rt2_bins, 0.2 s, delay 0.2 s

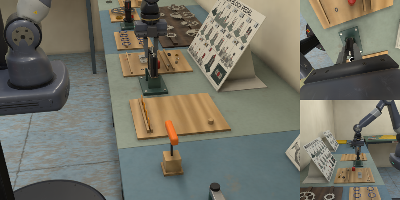R 482 46 968, 0 0 -100, 100 0 0, 22. Base. Camera 295 -1205 1456, 13 87 -47, 99 -15 -2

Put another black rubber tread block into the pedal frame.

0 128 128 127 127 127 128 170 128 128 128
